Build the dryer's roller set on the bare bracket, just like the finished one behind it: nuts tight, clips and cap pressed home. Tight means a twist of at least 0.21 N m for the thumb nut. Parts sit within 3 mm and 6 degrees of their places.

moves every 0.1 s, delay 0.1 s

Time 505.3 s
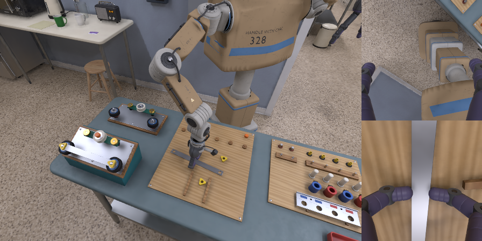C545 R519691371500600501452500412019t500481629i500516630e488583397 L664577438500600500407500463126t500575646i500426647e697509483

R490500507
R489500508
R489500508i500495498
R489500508
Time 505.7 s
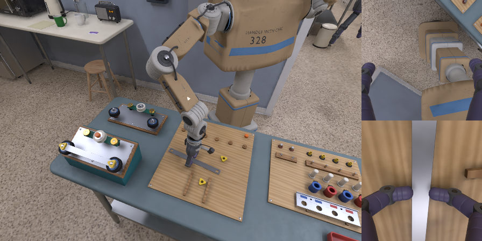C545 R515691373500600500452500412018t500481629i500516630e485582399 L664577438500600500407500463126t500575646i500426647e697509483

R489500508
R489500507
R489500507
R490500508
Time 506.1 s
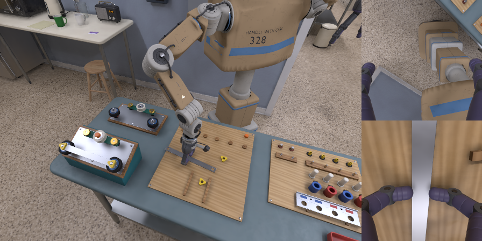C545 R511691375500600501452500412018t500481629i500516630e481582401 L664577438500600500407500463126t500575646i500426647e697509483

R490499508
R489499508
R489500507
R489500507
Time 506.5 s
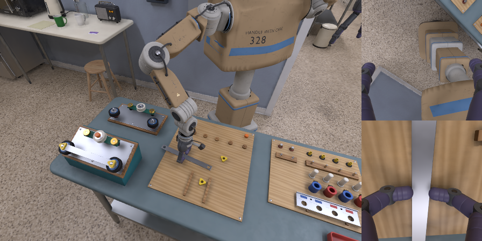C545 R506691378500600501452501412018t500481630i500516630e478581404 L664577438500600500407500463126t500575646i500426647e697509483

R490499507
R490499507
R490500507
R490499507
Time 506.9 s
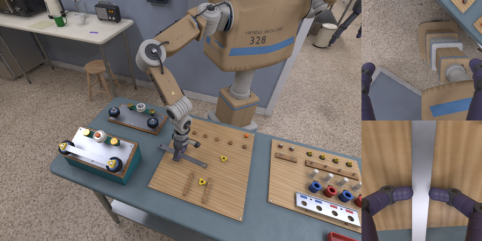C545 R501691381500600501452501412018t500481630i500516630e475580407 L664577438500600500407500463126t500575646i500426647e697509483

R490499508
R490499507
R490499507
R491500507
